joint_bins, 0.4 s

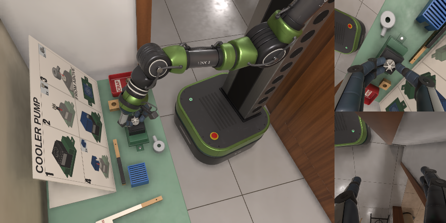R joints 17 16 60 -12 -114 -18, 453 -357 714, 0 0 -100, 100 0 0, 126, tips 0 -75 146, 12 74 147, -12 74 147. L joints -9 17 84 -19 -65 -150, 631 163 863, 0 0 -100, 95 31 0, 21, tips 0 20 145, 12 -18 147, -12 -18 147. Torso joints 666. Camera 780 554 1624, -29 -42 -86, -89 45 8

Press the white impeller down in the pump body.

128 128 128 128 128 128 255 128 128 128 128 128 128 128 128 128 128 128 129 128 127 128 38 128 128 128 128 128 128 128 128 128 128
